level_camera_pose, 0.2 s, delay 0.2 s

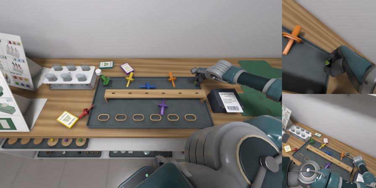R 336 576 498, -1 100 0, 10 0 100, 13, tips 15 27 124, 15 66 125, 7 43 74, -10 40 66, -22 39 59. Base. Head -34 54. Camera 1477, 0 81 58, 100 0 0
R584644374499600500510500600013t500500500i500500500m500500500r500500500l500500500 B500500500 E500500

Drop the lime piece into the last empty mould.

R584644374499600500510500600005t499505500i500493500
